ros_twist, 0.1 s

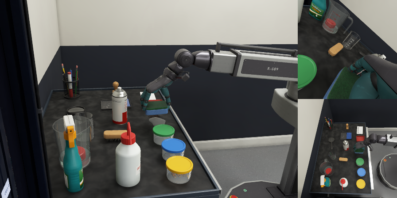R 712 -29 96, 0 1 -100, 100 0 0, 82, tips 17 -1 122, 21 96 121, 4 95 123, -13 95 119, -28 93 103. Camera 935 990 565, -17 -91 -38, -98 18 3

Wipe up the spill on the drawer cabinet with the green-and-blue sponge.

twist: {linear: {x: -0.010, y: -0.015, z: -0.015}, angular: {x: 0.00, y: 0.00, z: 0.00}}
gripper: {position: 0.067}
thumb: {thumb_x: 0.000, thumb_y: 0.000, thumb_z: 0.000}
index: {index_x: 0.000, index_y: 0.000, index_z: 0.000}
middle: {middle_x: 0.000, middle_y: 0.000, middle_z: 0.000}
ring: {ring_x: 0.000, ring_y: 0.000, ring_z: 0.000}
little: {little_x: 0.000, little_y: 0.000, little_z: 0.000}
